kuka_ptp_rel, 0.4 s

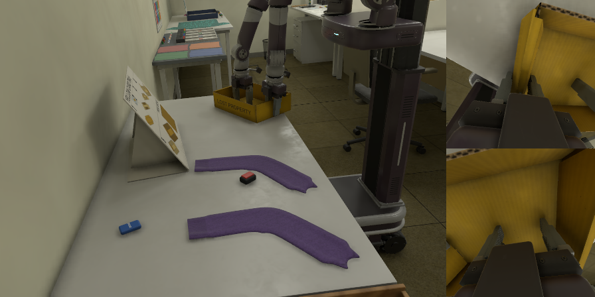R joints -14 80 0 75 0 25 -18, 509 -75 15, 0 0 -100, 54 -84 0, 79. L joints -13 56 30 91 101 5 -55, 408 86 23, 6 -10 -99, 54 -84 12, 35. Torso joints 782. Base. Camera 673 1447 556, -3 -89 -45, -99 8 -8

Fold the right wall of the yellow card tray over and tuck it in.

R: GRIP(79.5)
L: PTP_REL {A1 -0.46, A2 3.41, A3 -6.99, A4 4.40, A5 -2.10, A6 -1.43, A7 2.47}
L: GRIP(21.2)
